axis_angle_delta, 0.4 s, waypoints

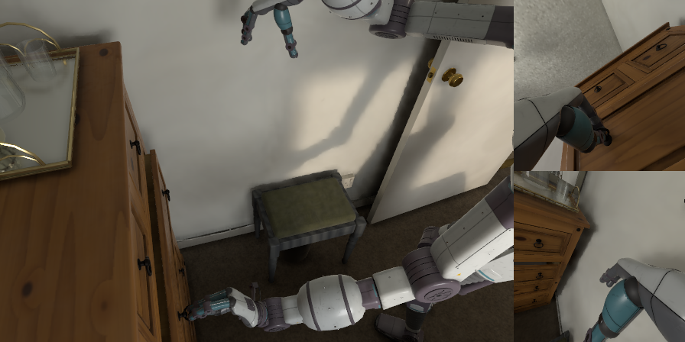R 725 115 545, 0 0 -100, 100 0 0, 119, tips 21 -14 152, 30 130 154, 6 130 155. L 621 683 101, 70 71 5, 3 4 -100, 0, tips 21 -51 152, 28 -63 154, 7 -67 154. Camera 314 898 1063, 32 -56 -76, -87 -50 0

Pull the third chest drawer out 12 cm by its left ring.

right position: 0.0 0.0 0.1; rotation: -0.11 -0.98 0.14 0.1; thumb: 0.0 0.0 0.0; index: 0.0 0.0 0.0; middle: 0.0 0.0 0.0
left position: -4.8 -4.6 0.0; rotation: -0.39 -0.89 0.22 0.1; thumb: 0.4 -2.4 -1.0; index: 0.0 1.9 -0.9; middle: 0.0 1.0 -0.5
